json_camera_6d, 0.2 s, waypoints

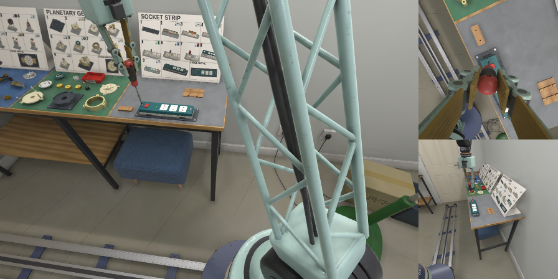R -298 -267 708, 0 64 77, 62 -60 50, 31. Base. Camera 590, 0 -64 -77
{"arm": {"position": [-0.298, -0.267, 0.708], "rotation": [-0.786, -0.473, 0.400, 0.619, -0.604, 0.502], "gripper": 0.031}, "base": [0.000, 0.000, 0.000]}

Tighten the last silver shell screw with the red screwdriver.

{"arm": {"position": [-0.298, -0.266, 0.709], "rotation": [-0.785, -0.475, 0.397, 0.619, -0.604, 0.501], "gripper": 0.022}, "base": [0.000, 0.000, 0.000]}
